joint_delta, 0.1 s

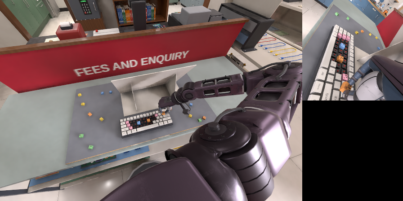R joints 39 90 -77 124 78 -24 -17, 330 -271 88, 0 -1 -100, 67 75 -1, 4, tips 13 27 105, 13 51 106, 5 38 54, -8 35 48, -18 34 44. Torso joints 665. Base. Head -34 54. Camera 110 -44 626, 49 -32 -81, -55 -83 0

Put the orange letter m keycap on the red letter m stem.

R514420519513546411377496t501509498i501492498m500500500r500500500l500500500 B500500500
